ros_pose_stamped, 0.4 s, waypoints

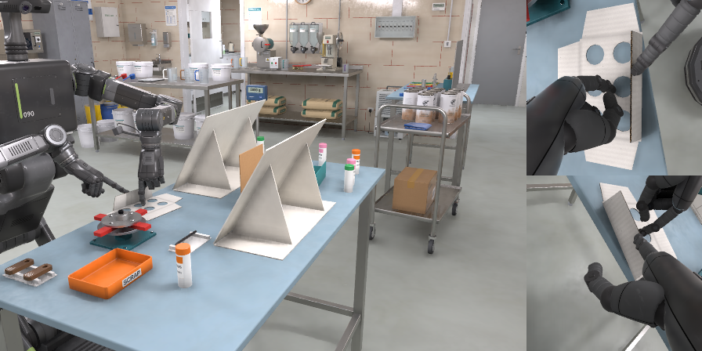R 325 -39 882, -7 -5 -100, 82 56 -8, 13, tips 61 67 99, 26 151 87, 5 40 64, -10 38 59, -21 37 55. L 439 104 904, -25 44 -86, -42 75 51, 0, tips 33 -78 94, 29 -110 121, 5 -40 64, -10 -37 59, -22 -37 55. Base. Camera 1470 -910 1380, -49 82 -30, 86 52 -1
right_pose: {position: {x: 0.3248, y: -0.0393, z: 0.8820}, orientation: {x: -0.465, y: -0.884, z: 0.037, w: 0.019}}
right_gripper: {position: 0.0130}
right_thumb: {thumb_x: 0.0609, thumb_y: 0.0673, thumb_z: 0.0991}
right_index: {index_x: 0.0262, index_y: 0.1505, index_z: 0.0873}
right_middle: {middle_x: 0.0053, middle_y: 0.0401, middle_z: 0.0637}
right_ring: {ring_x: -0.0102, ring_y: 0.0375, ring_z: 0.0587}
right_little: {little_x: -0.0215, little_y: 0.0375, little_z: 0.0546}
left_pose: {position: {x: 0.4390, y: 0.1035, z: 0.9036}, orientation: {x: 0.245, y: -0.933, z: -0.255, w: 0.066}}
left_gripper: {position: 0.0000}
left_thumb: {thumb_x: 0.0329, thumb_y: -0.0777, thumb_z: 0.0940}
left_index: {index_x: 0.0291, index_y: -0.1103, index_z: 0.1210}
left_middle: {middle_x: 0.0054, middle_y: -0.0405, middle_z: 0.0638}
left_ring: {ring_x: -0.0097, ring_y: -0.0372, ring_z: 0.0589}
left_little: {little_x: -0.0221, little_y: -0.0373, little_z: 0.0548}
base: {forward: 0.0000, left: 0.0000, turn_left: 0.000}

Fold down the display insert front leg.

right_pose: {position: {x: 0.3163, y: -0.0358, z: 0.8784}, orientation: {x: -0.467, y: -0.883, z: 0.038, w: 0.019}}
right_gripper: {position: 0.0092}
right_thumb: {thumb_x: 0.0609, thumb_y: 0.0672, thumb_z: 0.0992}
right_index: {index_x: 0.0274, index_y: 0.1430, index_z: 0.0971}
right_middle: {middle_x: 0.0053, middle_y: 0.0401, middle_z: 0.0636}
right_ring: {ring_x: -0.0104, ring_y: 0.0374, ring_z: 0.0588}
right_little: {little_x: -0.0211, little_y: 0.0376, little_z: 0.0546}
left_pose: {position: {x: 0.4375, y: 0.1048, z: 0.9011}, orientation: {x: 0.244, y: -0.931, z: -0.261, w: 0.069}}
left_thumb: {thumb_x: 0.0329, thumb_y: -0.0776, thumb_z: 0.0940}
left_index: {index_x: 0.0294, index_y: -0.1081, index_z: 0.1218}
left_middle: {middle_x: 0.0054, middle_y: -0.0400, middle_z: 0.0642}
left_ring: {ring_x: -0.0096, ring_y: -0.0375, ring_z: 0.0593}
left_little: {little_x: -0.0217, little_y: -0.0375, little_z: 0.0545}
base: {forward: 0.0000, left: 0.0001, turn_left: 0.000}
